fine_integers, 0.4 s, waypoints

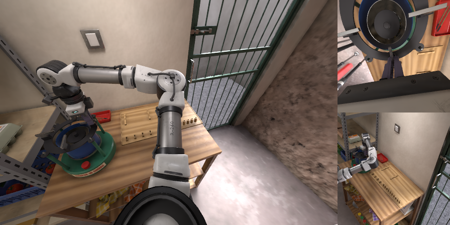R 648 278 242, 1 -1 -100, 97 24 1, 5. Base. Camera 252 -13 617, 72 -12 -68, -16 -99 0
64787,27799,24202,19250,24682,10,513,0,0,0

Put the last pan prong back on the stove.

64766,27804,24125,19104,24812,12,2213,9,-14,0
